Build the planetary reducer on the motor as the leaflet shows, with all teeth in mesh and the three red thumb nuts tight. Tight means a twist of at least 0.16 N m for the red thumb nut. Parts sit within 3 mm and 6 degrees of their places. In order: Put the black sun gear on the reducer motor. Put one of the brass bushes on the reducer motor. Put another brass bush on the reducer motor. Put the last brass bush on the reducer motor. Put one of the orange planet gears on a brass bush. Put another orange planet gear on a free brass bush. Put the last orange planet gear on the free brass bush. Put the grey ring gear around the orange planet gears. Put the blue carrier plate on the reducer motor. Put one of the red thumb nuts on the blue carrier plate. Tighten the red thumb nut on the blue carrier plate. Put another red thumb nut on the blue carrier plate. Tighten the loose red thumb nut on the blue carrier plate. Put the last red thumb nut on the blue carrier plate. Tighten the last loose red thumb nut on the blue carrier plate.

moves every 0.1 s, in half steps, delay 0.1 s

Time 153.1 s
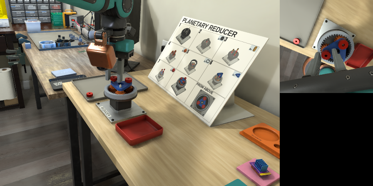C525 R482575424500600500595500468030

R499496498500454500500
R499496498500408500500
R499496498500370500500
R500496498500352500500
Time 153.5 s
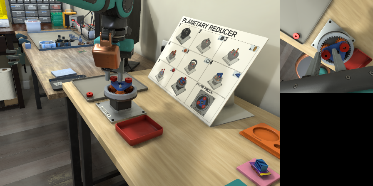C525 R482575424500600500600500504030

R500498498500346500500
R498498500500344498500
R498498499501344498500
R498496499501344498500
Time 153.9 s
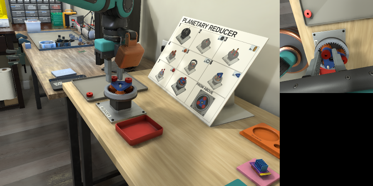C525 R482575424500600500565500576030

R499496498500344500500
R499496498500344500500
R498496501500344500500
R498496500500344500500
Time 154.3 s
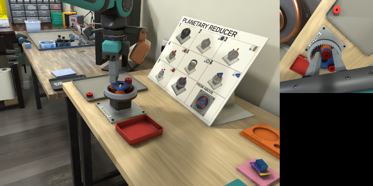C525 R482575424500600500487500599030

R498496500502344500500
R499498497502344501500
R499498497502342501500
R500498497500342500500
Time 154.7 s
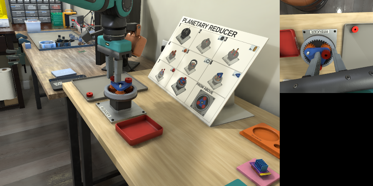C525 R482575424500600500418500557030

R499498498500342500500
R499498498500344500500
R500498498500344500500
R500496498500344500500
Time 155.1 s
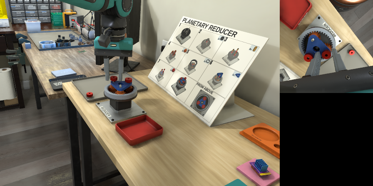C525 R482575424500600500403500477030

R499496498500344500500
R499496497500344500500
R498496496500344500500
R499496496500344500500
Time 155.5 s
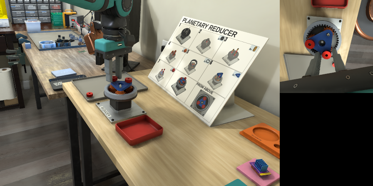C525 R482574424500600500452500412030

R498498496500344500500
R499498498498344501500
R500498498498344500500
R500498500500350500500
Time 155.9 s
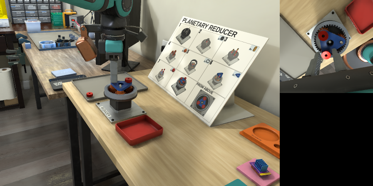C525 R482574424500600500533500406030

R501498498500390500500
R499498497500434500500
hold
R499498499
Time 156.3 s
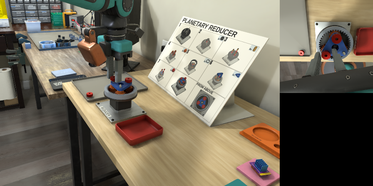C525 R482574424500600500573500432030

hold
hold
R499496499500502500470
hold
hold
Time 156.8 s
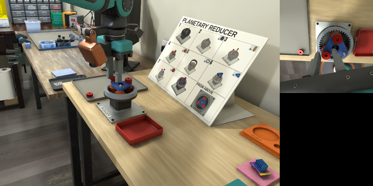C525 R482574424500600500573500432022

hold
R500498497500508500500
R500498497500546500500
R500498497500592500500
